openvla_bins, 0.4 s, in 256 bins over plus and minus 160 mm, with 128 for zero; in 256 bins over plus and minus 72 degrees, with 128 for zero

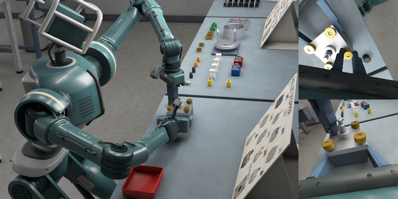R 109 68 1848, 25 -18 95, 97 5 -24, 84. L 90 -1 1887, 6 89 46, -47 -38 80, 20. Base. Camera 943, -7 -89 -46

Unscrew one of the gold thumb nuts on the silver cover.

128 128 128 128 128 128 171 128 126 127 123 65 96 0 128 128 128
